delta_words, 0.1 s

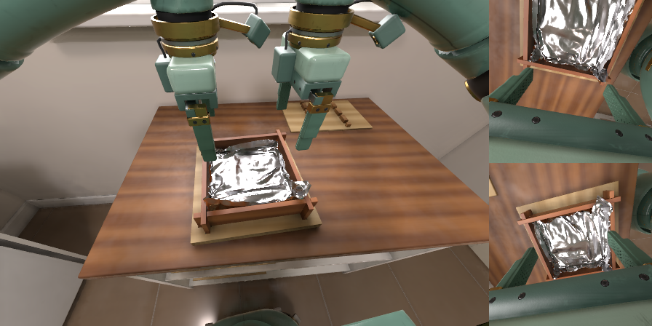R 87 180 252, 0 100 0, 14 0 -99, 110. L -63 183 231, 0 100 0, 14 0 -99, 110. Base. Head -10 50. Camera 374, 0 77 64, 100 0 0

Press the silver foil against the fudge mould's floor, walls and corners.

R right 0 tipaway 0 L right 0 tipaway 0 B500500500 E501500
